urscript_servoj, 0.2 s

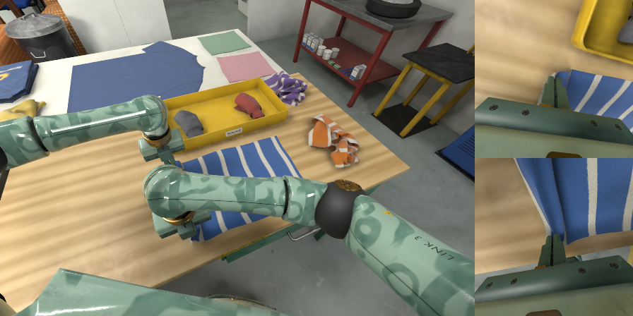R joints 61 -15 -91 85 95 -116 105, 276 158 890, 0 0 -100, 54 -84 0, 2. L joints 67 51 -80 98 99 -96 110, 462 283 889, 1 1 -100, 56 -83 0, 2. Torso joints 376. Base. Head 10 52. Camera 127 13 1406, 61 11 -79, 17 -99 0
servoj([1.0601, -0.2661, -1.5852, 1.4771, 1.6517, -2.0307, 1.8269]) # right
rq_move(251) # right
servoj([1.1611, 0.8972, -1.3929, 1.7104, 1.7290, -1.6747, 1.9202]) # left
rq_move(250) # left
set_torso([0.376])
set_base([0.000, 0.000, 0.0000])
set_head([0.1734, 0.9071])

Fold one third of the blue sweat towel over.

servoj([1.0693, -0.2658, -1.5820, 1.4815, 1.6671, -2.0389, 1.8331]) # right
rq_move(255) # right
servoj([1.1680, 0.8953, -1.3929, 1.7114, 1.7362, -1.6828, 1.9256]) # left
rq_move(243) # left
set_base([0.000, 0.000, 0.0001])
